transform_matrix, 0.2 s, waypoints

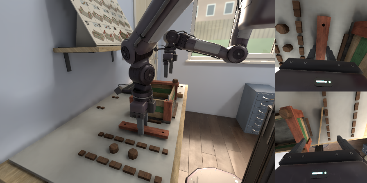R 437 -80 153, 0 0 -100, 0 -100 0, 110. L 422 337 30, 0 0 -100, 8 -100 0, 33. Camera 251 702 323, 43 -83 -34, -89 -45 -3
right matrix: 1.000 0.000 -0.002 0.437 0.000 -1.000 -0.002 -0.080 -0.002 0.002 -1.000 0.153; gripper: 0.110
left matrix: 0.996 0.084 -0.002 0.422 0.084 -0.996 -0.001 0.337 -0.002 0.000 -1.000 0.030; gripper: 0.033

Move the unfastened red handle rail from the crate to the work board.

right matrix: 1.000 0.000 -0.001 0.436 0.000 -1.000 -0.001 -0.080 -0.001 0.001 -1.000 0.153
left matrix: 0.996 0.084 -0.001 0.422 0.084 -0.996 0.001 0.337 -0.001 -0.001 -1.000 0.028; gripper: 0.000
